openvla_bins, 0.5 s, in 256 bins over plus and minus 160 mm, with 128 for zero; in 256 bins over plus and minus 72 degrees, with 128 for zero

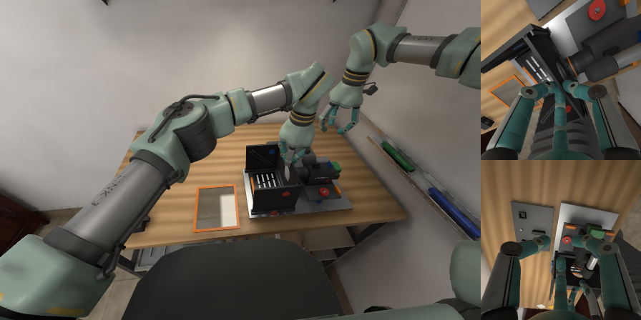R 314 -115 596, 0 70 72, -24 70 -67, 40, tips 0 -28 147, 24 14 147, -24 14 147. L 155 2 552, 0 69 72, 99 -8 7, 0, tips 0 11 146, 6 -4 145, -5 -4 145. Base. Head -6 46. Camera 1340, 0 -69 -72

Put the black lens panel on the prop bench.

128 128 128 128 128 128 72 128 128 128 128 128 128 128 128 128 129 123 123 128 128 128 30 128 128 128 128 128 128 128 128 128 128 128 128 128 128
